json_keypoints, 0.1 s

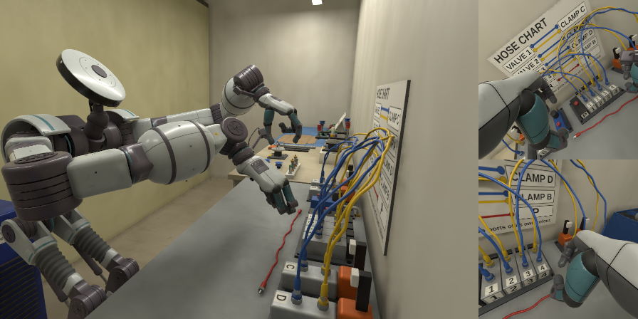R 906 -134 120, 29 28 -91, 70 -71 1, 8, tips 24 38 134, 26 79 135, 9 54 92. L 856 111 274, 15 -1 -99, -98 15 -15, 41, tips 22 -16 146, 22 -100 148, 8 -54 93. Base. Camera 1027 -892 433, -30 93 -22, 95 32 1
{"right": {"points": [870.3, -167.1, 229.3, 895.7, -123.7, 119.4, 915.6, -144.0, 119.7], "thumb": [24.5, 37.8, 133.6], "index": [26.4, 78.9, 135.3], "middle": [8.9, 54.4, 92.3]}, "left": {"points": [838.5, 112.0, 392.2, 826.3, 115.2, 269.0, 886.2, 106.2, 278.0], "thumb": [21.7, -15.5, 146.3], "index": [21.6, -100.2, 147.6], "middle": [8.0, -54.2, 93.3]}, "base": [0.0, 0.0, 0.000]}

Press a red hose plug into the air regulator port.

{"right": {"points": [861.9, -167.3, 231.2, 886.6, -123.8, 121.2, 906.6, -144.1, 121.3], "thumb": [24.5, 37.4, 133.3], "index": [26.7, 79.4, 135.5], "middle": [8.9, 54.4, 91.7]}, "left": {"points": [813.6, 119.6, 356.1, 799.7, 122.2, 233.1, 859.8, 113.0, 241.4], "thumb": [21.6, -15.4, 146.3], "index": [21.7, -99.6, 147.6], "middle": [8.0, -54.9, 92.8]}, "base": [0.1, 0.0, 0.000]}
